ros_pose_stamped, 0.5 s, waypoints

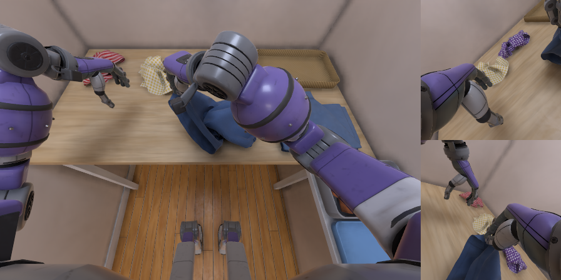R 450 85 1004, 24 19 -95, 76 58 30, 0, tips 17 45 122, 22 50 124, 5 54 125, -10 43 56. L 480 280 962, 0 0 -100, -97 24 0, 70, tips 15 -4 124, 21 -89 126, 4 -90 125, -13 -90 121. Base. Head 0 63. Camera 146 0 1303, 45 0 -89, 0 -100 0
right_pose: {position: {x: 0.4500, y: 0.0848, z: 1.0040}, orientation: {x: 0.440, y: 0.885, z: 0.138, w: 0.066}}
right_gripper: {position: 0.0000}
right_thumb: {thumb_x: 0.0171, thumb_y: 0.0448, thumb_z: 0.1224}
right_index: {index_x: 0.0224, index_y: 0.0502, index_z: 0.1242}
right_middle: {middle_x: 0.0053, middle_y: 0.0538, middle_z: 0.1247}
right_ring: {ring_x: -0.0103, ring_y: 0.0433, ring_z: 0.0559}
left_pose: {position: {x: 0.4800, y: 0.2801, z: 0.9623}, orientation: {x: 0.618, y: -0.786, z: 0.002, w: 0.002}}
left_gripper: {position: 0.0700}
left_thumb: {thumb_x: 0.0147, thumb_y: -0.0044, thumb_z: 0.1242}
left_index: {index_x: 0.0207, index_y: -0.0891, index_z: 0.1256}
left_middle: {middle_x: 0.0042, middle_y: -0.0897, middle_z: 0.1251}
left_ring: {ring_x: -0.0128, ring_y: -0.0900, ring_z: 0.1213}
base: {forward: 0.0000, left: 0.0000, turn_left: 0.000}
head: {pan: -0.001, tilt: 1.100}

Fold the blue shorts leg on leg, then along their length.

right_pose: {position: {x: 0.4600, y: 0.0847, z: 1.0840}, orientation: {x: 0.420, y: 0.879, z: 0.204, w: 0.098}}
right_thumb: {thumb_x: 0.0175, thumb_y: 0.0596, thumb_z: 0.1158}
right_index: {index_x: 0.0209, index_y: 0.0430, index_z: 0.1210}
right_middle: {middle_x: 0.0053, middle_y: 0.0444, middle_z: 0.1201}
right_ring: {ring_x: -0.0104, ring_y: 0.0433, ring_z: 0.0558}
left_pose: {position: {x: 0.4803, y: 0.2800, z: 0.9624}, orientation: {x: 0.622, y: -0.783, z: 0.002, w: 0.001}}
left_gripper: {position: 0.0711}
left_thumb: {thumb_x: 0.0153, thumb_y: -0.0047, thumb_z: 0.1248}
left_index: {index_x: 0.0207, index_y: -0.0890, index_z: 0.1259}
left_middle: {middle_x: 0.0042, middle_y: -0.0904, middle_z: 0.1249}
left_ring: {ring_x: -0.0127, ring_y: -0.0901, ring_z: 0.1213}
base: {forward: -0.0001, left: 0.0000, turn_left: 0.000}
